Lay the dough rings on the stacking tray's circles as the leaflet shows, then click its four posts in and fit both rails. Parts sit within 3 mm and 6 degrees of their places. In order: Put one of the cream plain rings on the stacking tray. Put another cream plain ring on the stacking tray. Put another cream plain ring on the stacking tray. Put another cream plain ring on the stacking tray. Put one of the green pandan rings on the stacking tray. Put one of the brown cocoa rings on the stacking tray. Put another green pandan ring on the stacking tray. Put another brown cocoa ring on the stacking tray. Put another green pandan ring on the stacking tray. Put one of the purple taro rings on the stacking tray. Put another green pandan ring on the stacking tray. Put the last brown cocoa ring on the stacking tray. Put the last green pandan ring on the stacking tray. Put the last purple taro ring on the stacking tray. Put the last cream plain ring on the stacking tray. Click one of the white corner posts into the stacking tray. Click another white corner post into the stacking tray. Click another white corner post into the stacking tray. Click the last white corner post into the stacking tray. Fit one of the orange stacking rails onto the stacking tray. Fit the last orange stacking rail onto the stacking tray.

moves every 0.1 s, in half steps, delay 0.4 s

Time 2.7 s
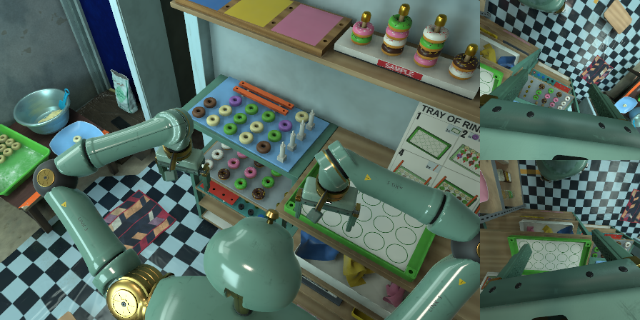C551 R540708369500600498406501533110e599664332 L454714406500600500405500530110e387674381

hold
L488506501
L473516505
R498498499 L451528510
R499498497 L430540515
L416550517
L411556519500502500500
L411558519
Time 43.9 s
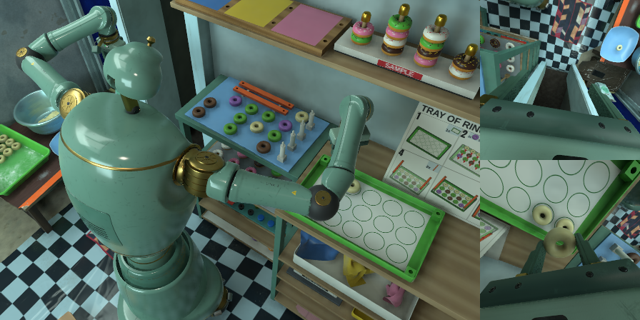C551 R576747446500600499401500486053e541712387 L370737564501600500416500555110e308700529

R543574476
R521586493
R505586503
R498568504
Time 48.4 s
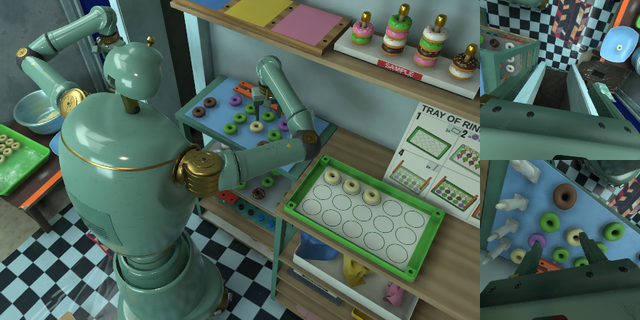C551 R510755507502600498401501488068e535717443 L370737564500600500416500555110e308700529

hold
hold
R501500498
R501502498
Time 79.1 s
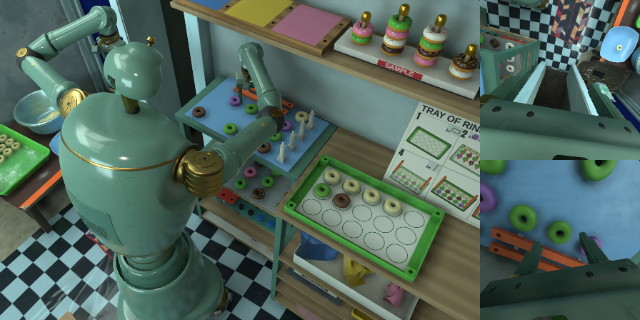C551 R499763538501600498400501497068e513720470 L370737564500600500416500555110e308700529

R501500498
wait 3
R499512497
R500528496
R502542496
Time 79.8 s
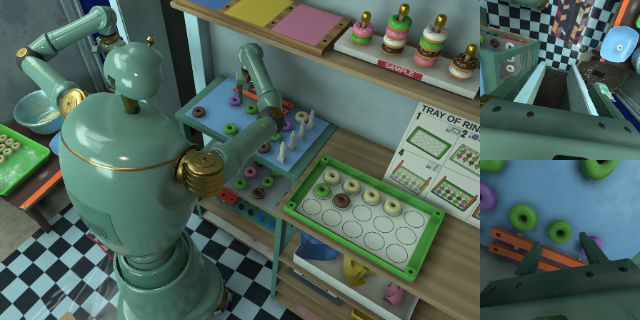C551 R499763538501600499400501497068e513720470 L370737564500600500416500555110e308700529

R501546498
R498538499
R498522499
R498510499
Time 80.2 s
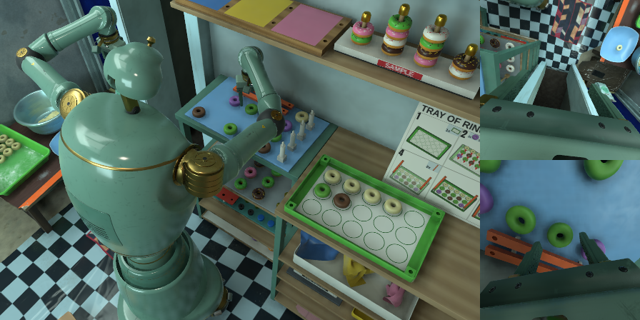C551 R499767538501600499400501497068e513722469 L370737564500600500416500555110e308700529

hold
hold
R501498498500500500480
hold
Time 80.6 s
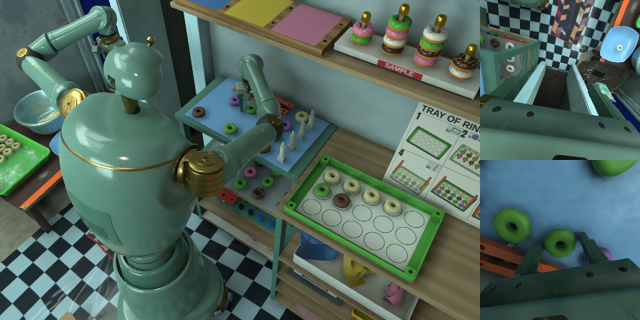C551 R499775538501600499400501497068e512727468 L370737564500600500416500555110e308700529

hold
hold
R498496499500500500494
R498484499
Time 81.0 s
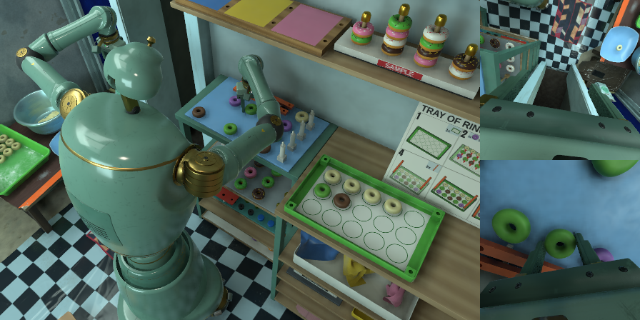C551 R499775538501600499400501497054e512727468 L370737564500600500416500555110e308700529

R500466500
R505444494
R511432487
R513442482
R512466479
R508486484
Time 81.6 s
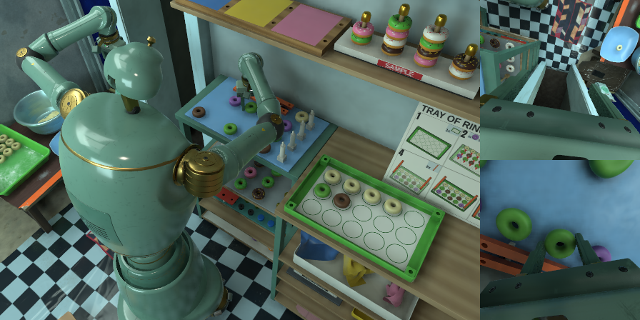C551 R499771538501600499400501497054e513725469 L370737564500600500416500555110e308700529

hold
hold
R500498500
R502498496
